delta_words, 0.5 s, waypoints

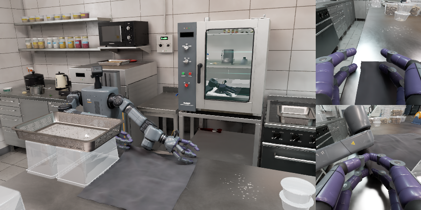R -195 648 1430, 84 28 -46, -48 1 -88, 0, tips 22 -3 176, 22 9 177, -22 13 176, -22 -5 176. L 180 672 1303, 85 40 -33, -36 0 -93, 58, tips 22 38 176, 22 -39 176, -22 -38 176, -22 39 175. Camera 705, -1 27 96, 100 3 0

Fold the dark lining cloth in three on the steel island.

R right 0t500530481i500457471m500457473r500541472 L down 3 tipaway 0 close 10t500494499i500504500m500505500r500496500
